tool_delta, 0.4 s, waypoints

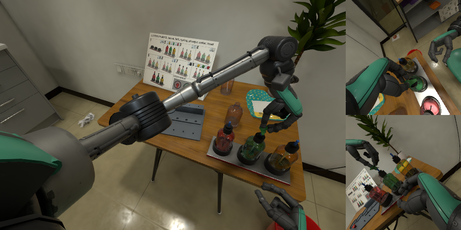R 239 485 158, -51 14 85, 86 0 51, 15, tips 15 32 124, 23 62 125, 6 62 125, -10 40 66, -21 39 60. L 266 359 299, -23 97 3, -90 -22 38, 5, tips 15 -36 124, 24 -57 126, 6 -56 125, -10 -40 66, -21 -39 60. Base. Head 27 39. Camera 1303, -4 71 71, 100 5 0

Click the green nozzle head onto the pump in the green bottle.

R499502500499500500501t501500500i500500500m500500500r501500500l500500499 L501502499507499500495t499487496i500500499m500500500r500500500l501500500 B500499499
